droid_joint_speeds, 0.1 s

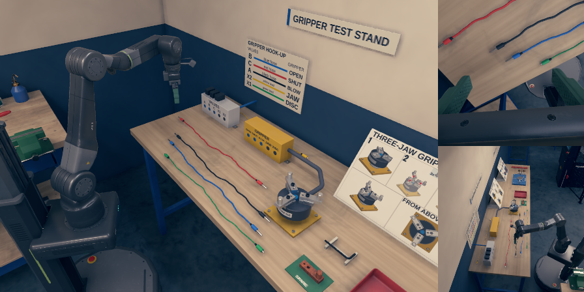R joints -47 32 55 0 93 47, 479 359 1122, 0 0 -100, 0 -100 0, 110. Torso joints 405. Base. Camera 451 -949 1764, 14 80 -59, 98 -18 -2

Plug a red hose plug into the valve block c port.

[0.00, 0.00, 0.00, 0.00, 0.00, 0.00, 0.00, 0.000, 0.017, -0.006, 0.04]
